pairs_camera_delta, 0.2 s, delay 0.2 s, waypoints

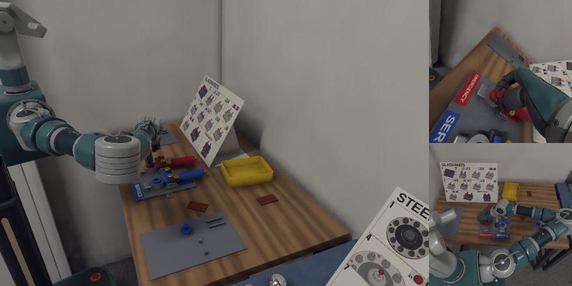R -252 68 1164, 5 85 52, -34 -47 81, 8, tips 15 33 125, 23 56 125, 6 57 126, -10 42 56, -22 41 51. Base. Camera 1530, -1 -89 -46

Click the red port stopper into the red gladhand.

position x=+3 y=-12 z=-11 rotation rx=-0.1 ry=+0.0 rz=+0.0 grip=+6 thumb thumb_x=+0 thumb_y=-4 thumb_z=+0 index index_x=+0 index_y=+3 index_z=+0 middle middle_x=+0 middle_y=+4 middle_z=+0 ring ring_x=+0 ring_y=+0 ring_z=+0 little little_x=+1 little_y=-1 little_z=+1 | base forward=+0 left=+0 turn_left=+0.0
